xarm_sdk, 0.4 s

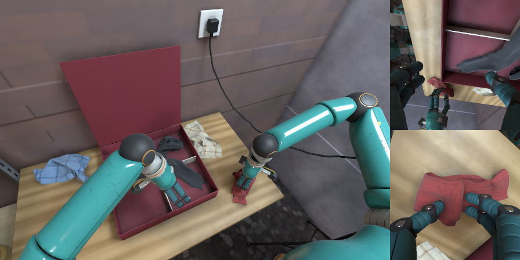R 426 -90 777, 3 -2 -100, -60 80 -4, 30, tips 0 -24 146, 12 23 146, -12 23 147. L 456 184 896, -3 -34 -94, 99 9 -6, 95, tips 0 56 146, 12 -55 146, -12 -55 147. Base. Camera 224 278 1447, 56 -34 -75, -43 -90 8
right.set_servo_cartesian([426.0, -89.8, 776.9, -177.9, 0.6, -143.2])
right.set_gripper_position(204)
right.move_thumb(0.0, -24.4, 145.6)
right.move_index(11.5, 23.1, 146.4)
right.move_middle(-11.5, 22.8, 146.7)
left.set_servo_cartesian([455.9, 184.0, 896.3, -176.2, 19.7, 96.2])
left.set_gripper_position(637)
left.move_thumb(0.0, 56.3, 145.7)
left.move_index(11.5, -55.4, 146.3)
left.move_middle(-11.5, -55.3, 146.7)
base.move(0.0, 0.0, 0.0)

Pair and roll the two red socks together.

right.set_servo_cartesian([437.5, -112.4, 792.4, -182.6, 0.6, -145.6])
right.set_gripper_position(332)
right.move_thumb(0.0, -34.4, 145.6)
right.move_index(11.5, 33.0, 146.4)
right.move_middle(-11.5, 32.7, 146.8)
left.set_servo_cartesian([455.8, 184.0, 896.4, -176.2, 19.7, 96.2])
left.set_gripper_position(641)
left.move_thumb(0.0, 57.0, 145.6)
left.move_index(11.5, -55.6, 146.2)
left.move_middle(-11.5, -55.7, 146.7)
